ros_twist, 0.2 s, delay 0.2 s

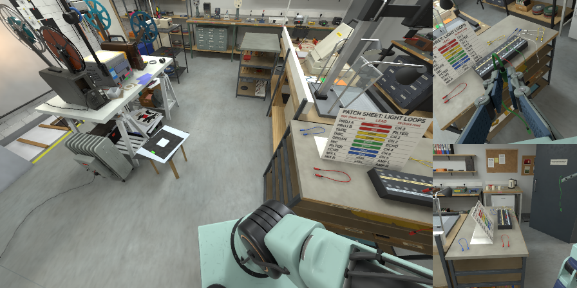R -275 -544 1356, 51 -70 -50, -81 -59 0, 10. Base. Camera -4 123 1588, 64 -10 -76, -16 -99 0

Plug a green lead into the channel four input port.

twist: {linear: {x: 0.000, y: 0.000, z: 0.000}, angular: {x: 0.00, y: 0.00, z: 0.00}}
gripper: {position: 0.000}
cmd_vel: {linear: {x: -0.104, y: -0.130}, angular: {z: 0.00}}
